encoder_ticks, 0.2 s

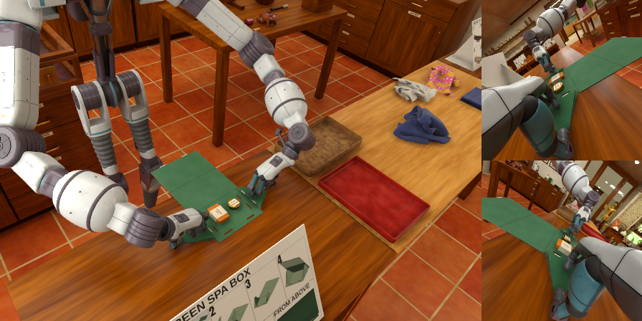R joints 43 28 -45 71 89 -68 -75, 665 -89 6, 0 19 -98, 0 98 19, 29, tips 24 23 134, 24 92 136, 8 54 93. L joints 46 42 -54 71 106 -63 -82, 652 228 5, 1 -18 -98, -8 98 -18, 29, tips 24 -23 134, 25 -92 135, 9 -54 93. Torso joints 568. Base. Camera 1220 -461 968, -52 52 -68, 64 76 9
2542,2365,1539,2856,3065,1276,1192,29,24,23,134,24,92,136,8,54,93,2571,2526,1438,2860,3249,1335,1114,29,24,-23,134,25,-92,135,9,-54,93,568,0,0,2048

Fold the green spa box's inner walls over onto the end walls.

2543,2362,1539,2856,3067,1276,1192,14,24,27,133,25,89,135,8,54,90,2571,2523,1439,2864,3250,1336,1117,27,24,-26,133,24,-92,135,8,-54,93,567,0,0,2048
